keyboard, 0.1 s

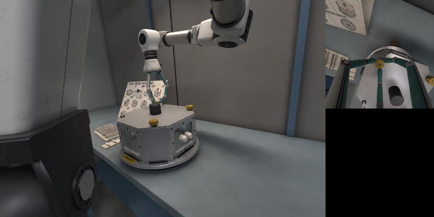R -47 147 731, 1 100 0, 58 0 -82, 30, tips 0 -22 198, 17 10 198, -19 12 199. Base. Camera 328, -3 25 97, 99 10 0

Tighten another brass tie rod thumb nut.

> q13 x1
